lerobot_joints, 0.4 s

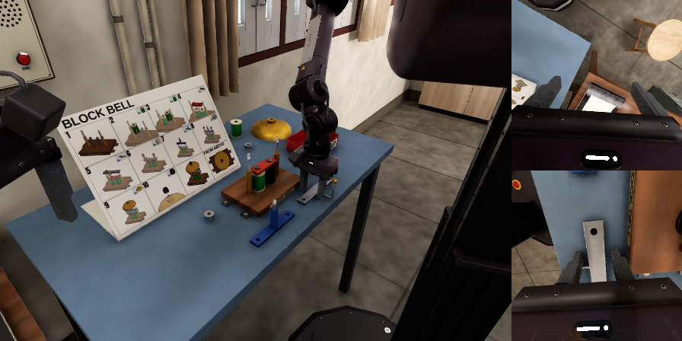R joints 61 38 -126 106 -40 -36 -97, 244 -161 832, 0 0 -100, 91 -40 0, 43. L joints -32 124 12 100 -60 24 120, 450 441 1158, 0 0 -100, 0 100 0, 110. Torso joints 921. Base. Camera 180 572 1382, 25 -79 -56, -96 -29 0
{"right_j1.pos": 60.8, "right_j2.pos": 38.2, "right_j3.pos": -126.4, "right_j4.pos": 106.3, "right_j5.pos": -40.1, "right_j6.pos": -35.9, "right_j7.pos": -96.9, "right_grip.pos": 39, "left_j1.pos": -32.1, "left_j2.pos": 124.4, "left_j3.pos": 11.8, "left_j4.pos": 99.8, "left_j5.pos": -60.2, "left_j6.pos": 24.1, "left_j7.pos": 119.7, "left_grip.pos": 100, "t1.pos": 921.1, "forward.pos": 0.0, "left.pos": 0.0, "turn_left.pos": 0.0}

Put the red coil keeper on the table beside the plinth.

{"right_j1.pos": 62.9, "right_j2.pos": 40.3, "right_j3.pos": -124.8, "right_j4.pos": 111.0, "right_j5.pos": -44.5, "right_j6.pos": -36.7, "right_j7.pos": -92.6, "right_grip.pos": 43, "left_j1.pos": -32.0, "left_j2.pos": 124.3, "left_j3.pos": 11.8, "left_j4.pos": 99.8, "left_j5.pos": -60.2, "left_j6.pos": 24.0, "left_j7.pos": 119.7, "left_grip.pos": 100, "t1.pos": 921.1, "forward.pos": 0.0, "left.pos": 0.0, "turn_left.pos": 0.0}
